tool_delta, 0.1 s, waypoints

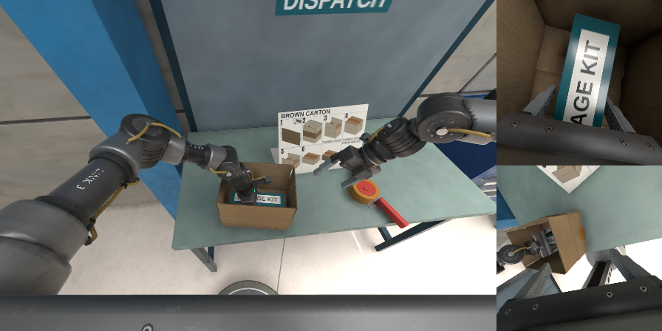R 269 487 334, -47 88 4, 88 47 -8, 110. L 41 704 353, 38 93 -3, -9 0 -100, 85. Base. Head 0 52. Camera 1588, 0 78 62, 100 0 0

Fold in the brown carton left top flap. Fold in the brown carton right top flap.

R500500500500500499500 L528500432500499500500 B500500500 E502499
